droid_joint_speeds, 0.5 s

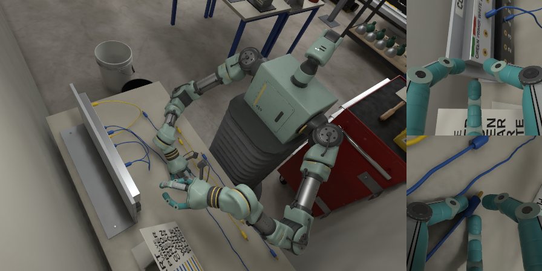R joints 41 23 -51 91 110 -82 28, 461 30 19, -12 77 -63, 81 44 39, 21, tips 0 -17 146, 17 10 147, -16 10 147. L joints 62 34 -40 105 92 -78 92, 611 71 293, 52 -69 -50, -85 -42 -32, 26, tips 0 21 147, 18 -11 147, -18 -10 146. Torso joints 361. Base. Camera 785 269 1018, -44 -35 -83, -81 55 20

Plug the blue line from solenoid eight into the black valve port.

[0.00, 0.00, 0.00, 0.01, 0.00, 0.00, 0.01, 1.00, 0.000, 0.009, -0.004, -0.011, -0.008, -0.006, 0.011, -0.007, -0.006, 0.00, 0.00, 0.00, 0.00, 0.00, 0.00, 0.00, 0.82, 0.000, 0.000, 0.000, 0.000, 0.000, 0.000, 0.000, 0.000, 0.000, 0.000, 0.000, 0.000, 0.000]
